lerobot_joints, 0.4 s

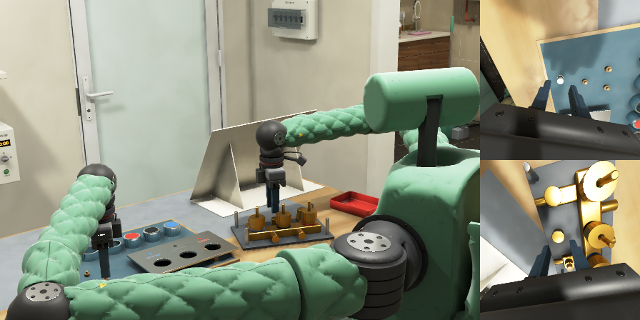R joints 104 63 -96 130 -81 91 -161, 582 -266 71, 0 0 -100, -74 67 0, 38. L joints 94 56 -86 113 95 -96 105, 707 274 74, 0 0 -100, 74 -68 0, 35. Torso joints 517. Camera -334 1214 737, 55 -79 -29, -83 -56 -3
{"right_j1.pos": 104.3, "right_j2.pos": 63.0, "right_j3.pos": -96.3, "right_j4.pos": 129.7, "right_j5.pos": -81.2, "right_j6.pos": 90.8, "right_j7.pos": -161.4, "right_grip.pos": 34, "left_j1.pos": 94.1, "left_j2.pos": 56.4, "left_j3.pos": -85.9, "left_j4.pos": 113.4, "left_j5.pos": 94.8, "left_j6.pos": -95.7, "left_j7.pos": 104.8, "left_grip.pos": 32, "t1.pos": 516.5}

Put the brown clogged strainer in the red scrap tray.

{"right_j1.pos": 105.3, "right_j2.pos": 56.3, "right_j3.pos": -96.6, "right_j4.pos": 125.5, "right_j5.pos": -79.8, "right_j6.pos": 90.1, "right_j7.pos": -159.0, "right_grip.pos": 34, "left_j1.pos": 93.1, "left_j2.pos": 56.6, "left_j3.pos": -86.2, "left_j4.pos": 113.7, "left_j5.pos": 93.8, "left_j6.pos": -94.9, "left_j7.pos": 104.8, "left_grip.pos": 32, "t1.pos": 513.0}
